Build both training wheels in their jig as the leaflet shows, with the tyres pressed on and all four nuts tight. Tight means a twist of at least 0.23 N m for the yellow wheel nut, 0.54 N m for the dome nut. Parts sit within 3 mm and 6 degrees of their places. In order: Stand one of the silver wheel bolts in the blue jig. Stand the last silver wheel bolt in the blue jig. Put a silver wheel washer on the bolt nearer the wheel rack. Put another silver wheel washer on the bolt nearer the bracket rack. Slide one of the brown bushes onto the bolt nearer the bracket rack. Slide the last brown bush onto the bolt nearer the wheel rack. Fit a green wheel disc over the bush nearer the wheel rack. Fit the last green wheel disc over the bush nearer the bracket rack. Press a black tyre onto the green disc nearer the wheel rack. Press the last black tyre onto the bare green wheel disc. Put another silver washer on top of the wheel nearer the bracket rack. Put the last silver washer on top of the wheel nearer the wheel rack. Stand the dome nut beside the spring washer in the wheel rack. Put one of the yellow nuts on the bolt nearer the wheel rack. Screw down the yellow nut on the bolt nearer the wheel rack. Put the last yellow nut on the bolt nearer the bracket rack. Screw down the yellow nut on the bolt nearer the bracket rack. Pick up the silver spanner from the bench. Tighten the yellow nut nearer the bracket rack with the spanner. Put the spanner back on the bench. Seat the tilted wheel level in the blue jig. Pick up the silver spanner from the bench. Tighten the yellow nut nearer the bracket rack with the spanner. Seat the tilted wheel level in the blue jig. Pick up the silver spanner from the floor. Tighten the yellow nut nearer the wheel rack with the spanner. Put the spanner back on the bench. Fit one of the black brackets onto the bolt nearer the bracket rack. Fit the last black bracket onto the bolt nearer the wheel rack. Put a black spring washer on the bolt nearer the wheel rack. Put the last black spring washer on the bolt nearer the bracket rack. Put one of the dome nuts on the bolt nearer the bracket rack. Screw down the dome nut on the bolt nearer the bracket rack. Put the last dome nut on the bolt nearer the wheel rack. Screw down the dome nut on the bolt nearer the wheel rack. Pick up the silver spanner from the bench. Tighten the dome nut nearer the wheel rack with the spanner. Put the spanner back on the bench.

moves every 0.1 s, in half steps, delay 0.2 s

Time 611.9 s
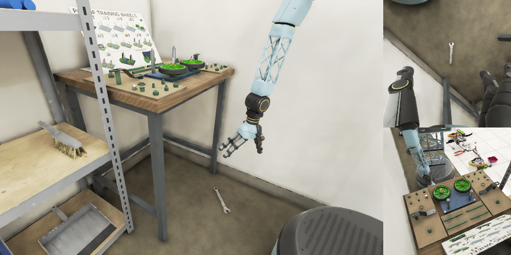C529 R575641446496600499403496478152t500407676i530625657m500591678r470625657e601458445

R465500472500490500500 B500500482
R466500475500492500500 B500500483
R468498475500492500500 B500500484
R472498478500494500500 B500500486
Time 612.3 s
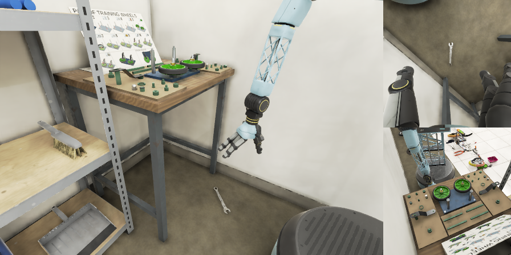C529 R575641445497600499403496477152t500407676i530625657m500591678r470625657e602459446

R473500480500494500500 B500500488
R475500481500494500500 B500500490
R479500483500494500500e491504496 B500500492
R482498486 B500500495
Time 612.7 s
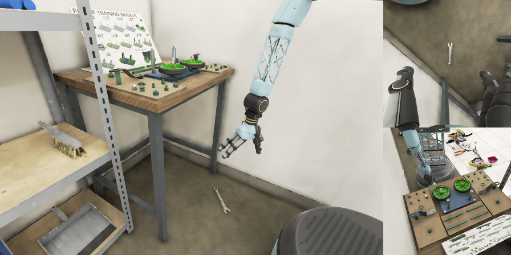C529 R573641444497600499403497476152t500407676i530625657m500591678r470625657e601459446

R487500491500498500500 B500500497
R487500491500498500500
R491500492500498500500
R493500494500498500500
